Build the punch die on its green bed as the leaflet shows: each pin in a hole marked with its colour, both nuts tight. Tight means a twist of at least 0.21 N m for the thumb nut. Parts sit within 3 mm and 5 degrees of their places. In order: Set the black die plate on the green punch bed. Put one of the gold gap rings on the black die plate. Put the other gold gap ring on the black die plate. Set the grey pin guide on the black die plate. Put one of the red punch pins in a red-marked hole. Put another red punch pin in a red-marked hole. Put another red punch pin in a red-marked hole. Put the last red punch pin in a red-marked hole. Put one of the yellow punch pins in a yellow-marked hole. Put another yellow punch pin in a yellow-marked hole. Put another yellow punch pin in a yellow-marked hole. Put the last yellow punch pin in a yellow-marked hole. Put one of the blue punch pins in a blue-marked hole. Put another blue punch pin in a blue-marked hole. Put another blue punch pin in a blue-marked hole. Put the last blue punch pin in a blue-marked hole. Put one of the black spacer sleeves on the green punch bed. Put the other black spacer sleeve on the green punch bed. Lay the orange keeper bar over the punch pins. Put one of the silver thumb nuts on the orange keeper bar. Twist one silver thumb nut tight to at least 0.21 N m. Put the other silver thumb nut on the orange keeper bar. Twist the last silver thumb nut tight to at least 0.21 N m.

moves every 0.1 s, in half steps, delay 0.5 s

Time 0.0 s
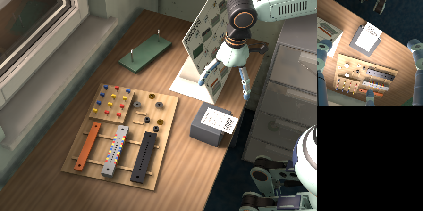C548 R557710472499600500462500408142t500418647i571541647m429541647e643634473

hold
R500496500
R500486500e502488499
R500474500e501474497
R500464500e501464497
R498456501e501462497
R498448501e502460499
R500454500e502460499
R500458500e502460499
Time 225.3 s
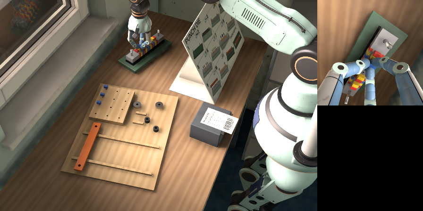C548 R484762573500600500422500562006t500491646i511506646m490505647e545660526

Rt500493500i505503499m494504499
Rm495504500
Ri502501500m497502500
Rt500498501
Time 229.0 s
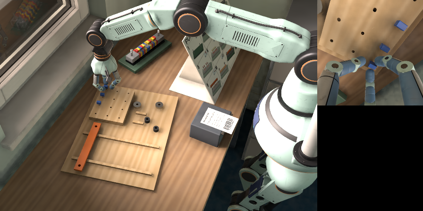C548 R454769521500600500402500521020t500482647i516509646m484509646e529670498

Rt500506500i496497500m504498500
Rt500506500i498499500m502499500
Rt500502498i496498498m504498498
Rt500504496i492496495m508495495
hold
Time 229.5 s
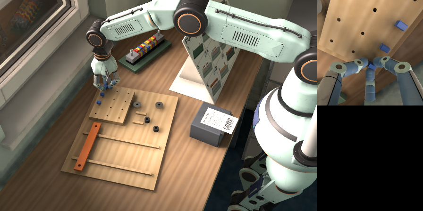C548 R454769521500600500402500521011t500488647i512507646m487507647e529670498

Rt500504498i493497496m508497496
hold
hold
R500480500
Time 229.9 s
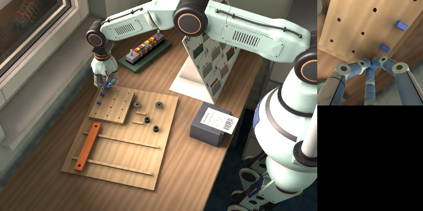C548 R454769521500600500402500521006t500492647i511506647m489507647e529670498

R501458502
R510434515498506501500
R522422532498512501500
R537426560500516500500
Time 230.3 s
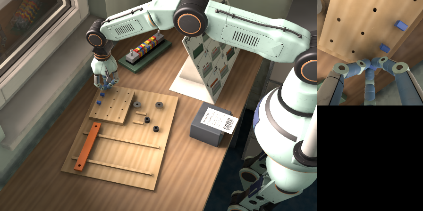C548 R454769521500600500402500521005t500492646i510505646m489505646e529670498

R550436584500520500500
R558452596500522500500t500503498i492498496
R562466603499524498500
R565482604501524497500
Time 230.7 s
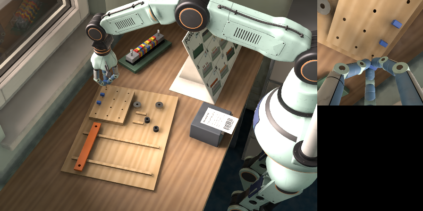C548 R455761522500600500403500523005t500492646i510505646m490506646e531663499

R564490606502524499500
R565500604500524500500
R564512602499524498500
R556524590501520497500
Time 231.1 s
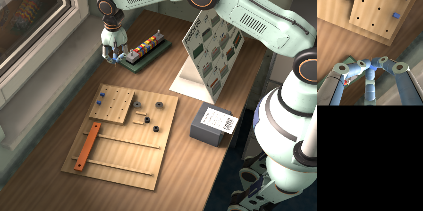C548 R463748536499600500406499534005t500492646i510506646m490506646e538650506

R543532572502514499500
R530538547502510499500
R516534525501506502500t500502499i492499496m508498496
R506522511
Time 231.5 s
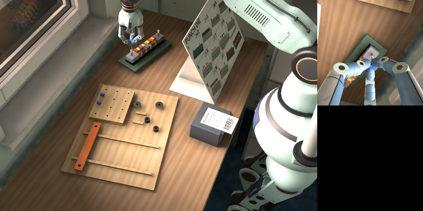C548 R479745561499600499415500553005t500492646i510506646m490506646e545647518

hold
R500500500502500499500
hold
hold
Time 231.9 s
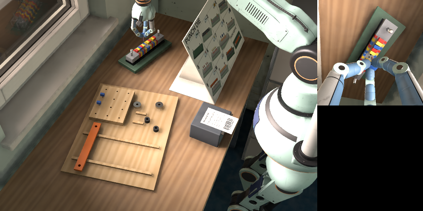C548 R488751577500600499422500562005t500492646i510506646m490506646e549653527

R500506496500502500500
R501512493
R499516494t500501500
R499514498
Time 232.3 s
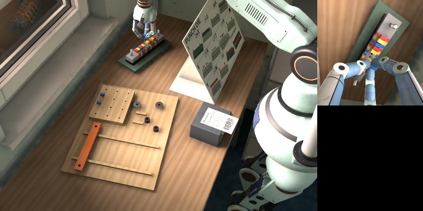C548 R489754579500600500423500563005t500492646i510506646m489506646e549655528

R501512502
R500510504m509498496
R500510504
R499508503
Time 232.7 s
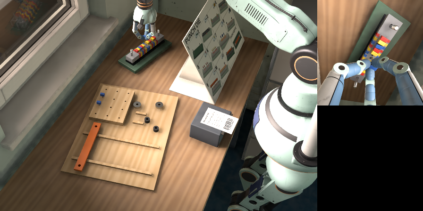C548 R489755578500600500423500564005t500492646i510506646m489506646e549655527

R501504502
hold
hold
hold
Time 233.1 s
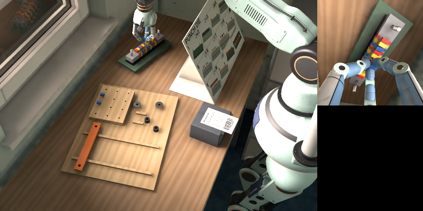C548 R489758578500600500423500564005t500492646i510506646m490506646e548657528

R499502498
R499506498500502500500
R499510498i492499497
R498510501
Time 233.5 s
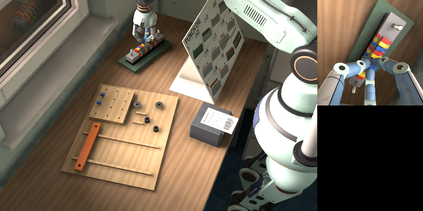C548 R489759578500600500423500564005t500492646i510506646m490506646e548658528

R498510501
R500510500
R500506500
hold
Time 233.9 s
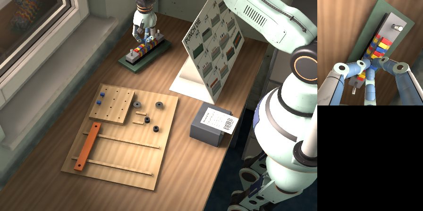C548 R489760578500600500424500565005t500492646i510506646m490506646e548658528

hold
Rt500501500i496499498m504499498
Rt500501500i499500500m501500500
Rt500498500i502501500m498501500
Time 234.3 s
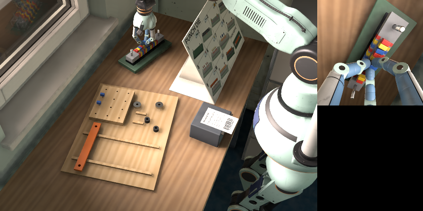C548 R489762578500600500424500565005t500492646i510506646m490506646e548659528

Rt500495500i504502500m497502500
Rt500486500i510506500m491506500
Rt500484500i515509500m487508500
Ri516509500m491505500
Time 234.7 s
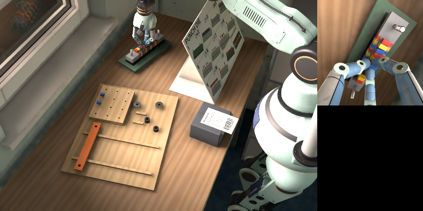C548 R489762578500600500424500565006t500492646i510506646m489506646e548660528

Ri510506500m493504500
Ri501500500
Ri496498501m497502501
R500490500i495497501
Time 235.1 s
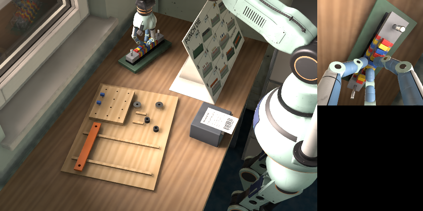C548 R489762578500600500424500565019t500483646i516509646m484509646e548660528

R500474500i495498500m499500501
R491466496i498499500m501499500
R478472489m502499500
R472488486
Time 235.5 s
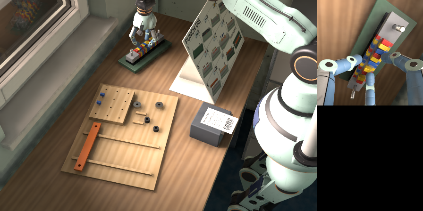C548 R489762578500600500424500565040t500474646i527516646m477513646e548660528

R477506487500498500500
R487514493
R495508498
hold
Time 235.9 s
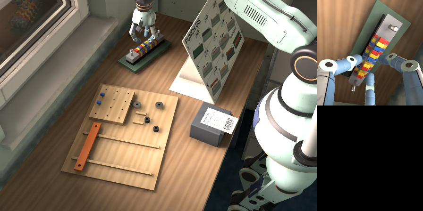C548 R488757578500600500424500565037t500474646i522513647m475514647e548657528

hold
hold
R495512498
R489522497
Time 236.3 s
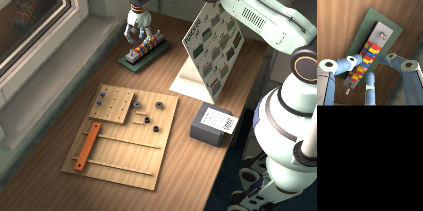C548 R484758575500600500423500564036t500474646i522513647m477513647e546660526

R491528496
R496526497
R500520500500500500500
R500514500
R498506501
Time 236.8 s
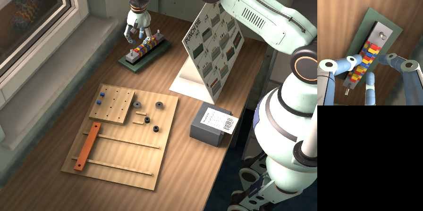C548 R483758575500600500423500564036t500474646i522513647m477513647e546661526

R496502502
hold
hold
hold
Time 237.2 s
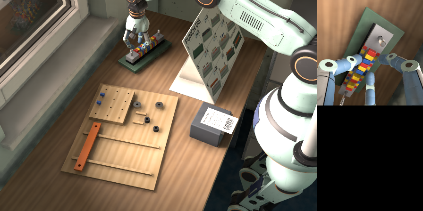C548 R482764575500600500423500564036t500474646i522513647m477513647e544665526

R498500501
hold
R498500501
hold
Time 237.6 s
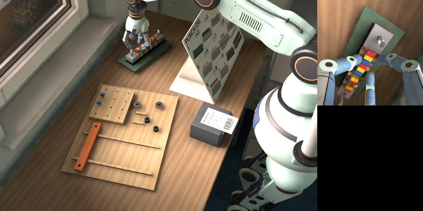C548 R481764575500600500423500564036t500474646i522513647m477513647e544667527

hold
hold
hold
hold
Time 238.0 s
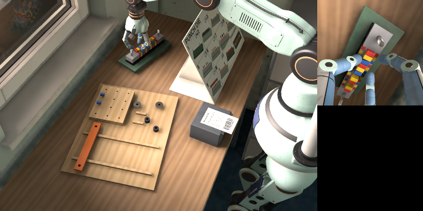C548 R481764575500600500423500564036t500474646i522513647m477513647e544667527

R498500501
hold
Rt500501501
hold
Rt500501500
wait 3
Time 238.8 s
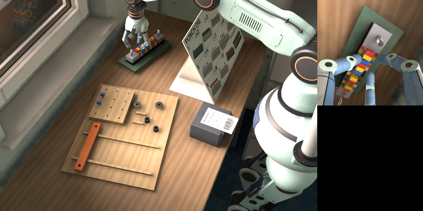C548 R481764575500600500423500564036t500473647i522513647m477513647e544667527

R498500501t500502499
R497500499
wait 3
R501500497
R503498496
R504488495
R505476497
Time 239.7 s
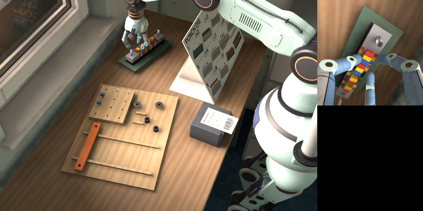C548 R481764575500600500423500564036t500474647i522513647m477513647e544668527

R508466502t500499500
R513468507
R510478506
hold
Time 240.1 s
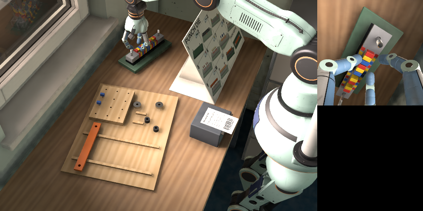C548 R481764575500600500423500564036t500474646i522513647m477513647e544667526

hold
hold
R491482482500496500500t500504500i496497500m505497500
R481468460500492500500
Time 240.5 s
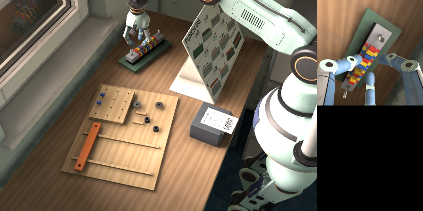C548 R483758575500600500423500564036t500474646i522513647m477513647e546661526

R464468429500486500500t500504500i495497500m505497500
R453482405499482498500t500504501i496498500m504498500
R447492392499478498500t500504500m503498500
R443498385500476500500t500507497i490495495m510494495
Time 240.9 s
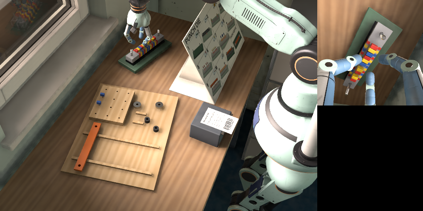C548 R483757575500600500423500564036t500474646i522513647m477513647e546660526

R443506385500474500500t500501499i499499499m502499499
R444512383500472500500t500500501i501500501m499501501
R443520385498474501500m496502502
R446524391498476501500t500500501
